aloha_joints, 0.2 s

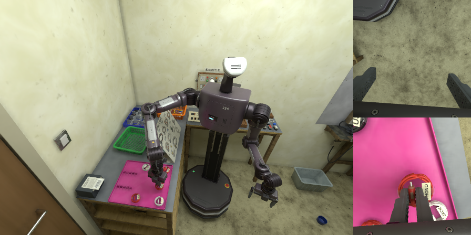R joints 84 39 -106 82 -70 -2 129, 526 -223 865, 1 -1 -100, -8 100 -1, 10. L joints -17 0 20 120 25 -105 -43, 324 370 840, 0 0 -100, 0 100 0, 110. Torso joints 776. Base. Camera 991 143 1818, -72 -37 -59, -46 89 0
[-0.301, 0.006, 0.345, 2.088, 0.434, -1.829, -0.750, 1.00, 1.473, 0.672, -1.845, 1.426, -1.225, -0.038, 2.252, 0.09, 0.776, 0.000, 0.000, 0.000]

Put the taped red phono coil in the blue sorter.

[-0.301, 0.007, 0.344, 2.090, 0.434, -1.830, -0.749, 1.00, 1.544, 0.799, -1.867, 1.471, -1.244, 0.012, 2.179, 0.00, 0.775, 0.000, 0.000, 0.000]
